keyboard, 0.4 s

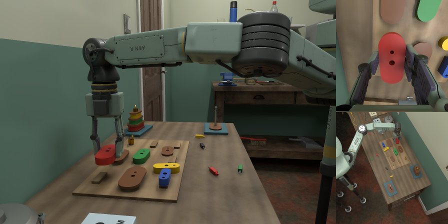R -160 219 606, 0 100 0, 100 0 -3, 45. Base. Camera 1098, 0 20 98, 100 1 0

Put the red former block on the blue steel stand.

> d59 r17 w70 e1 x9
